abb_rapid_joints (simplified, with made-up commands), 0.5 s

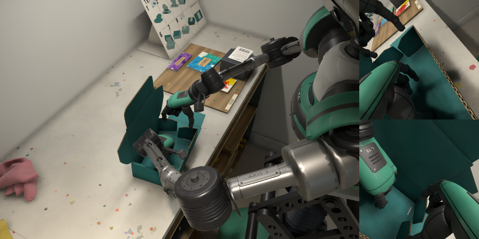R joints 35 39 -56 117 16 -81 60, 446 -100 99, 1 -2 -100, 100 1 1, 53, tips 15 -2 124, 15 89 125, 6 44 74, -10 40 66, -22 39 59. L joints 71 28 -101 76 111 -42 -64, 453 11 16, 2 0 -100, 8 100 0, 44, tips 15 -7 123, 15 -88 124, 6 -43 74, -10 -40 66, -21 -39 60. Torso joints 333. Base. Camera 230 690 906, 18 -69 -70, -96 -28 2
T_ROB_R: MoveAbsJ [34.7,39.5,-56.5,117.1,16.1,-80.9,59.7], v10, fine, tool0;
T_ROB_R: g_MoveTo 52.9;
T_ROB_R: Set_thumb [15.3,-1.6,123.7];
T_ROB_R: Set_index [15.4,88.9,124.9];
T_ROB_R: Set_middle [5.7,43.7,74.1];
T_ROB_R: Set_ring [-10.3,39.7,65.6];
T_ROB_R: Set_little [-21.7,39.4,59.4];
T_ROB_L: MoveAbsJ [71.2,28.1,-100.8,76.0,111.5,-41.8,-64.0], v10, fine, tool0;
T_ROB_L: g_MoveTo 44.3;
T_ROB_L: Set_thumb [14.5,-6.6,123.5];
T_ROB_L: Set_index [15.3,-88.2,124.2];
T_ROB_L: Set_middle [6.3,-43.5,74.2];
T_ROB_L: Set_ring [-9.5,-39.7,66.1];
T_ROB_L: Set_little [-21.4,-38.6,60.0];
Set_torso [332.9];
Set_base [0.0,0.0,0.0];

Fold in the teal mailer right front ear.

T_ROB_R: MoveAbsJ [30.0,46.2,-56.1,114.5,15.9,-70.7,59.5], v150, fine, tool0;
T_ROB_R: g_MoveTo 47.2;
T_ROB_R: Set_thumb [15.3,3.7,124.2];
T_ROB_R: Set_index [15.4,89.1,124.9];
T_ROB_R: Set_middle [5.7,43.7,74.2];
T_ROB_R: Set_ring [-10.4,39.7,65.8];
T_ROB_R: Set_little [-21.5,39.3,59.1];
T_ROB_L: MoveAbsJ [70.2,27.3,-101.6,74.0,111.0,-42.1,-65.0], v30, fine, tool0;
T_ROB_L: g_MoveTo 28.8;
T_ROB_L: Set_thumb [13.5,-16.3,123.5];
T_ROB_L: Set_index [17.2,-71.2,124.3];
T_ROB_L: Set_middle [6.6,-43.1,74.5];
T_ROB_L: Set_ring [-9.5,-39.7,66.2];
T_ROB_L: Set_little [-20.5,-38.4,59.5];
Set_torso [331.8];
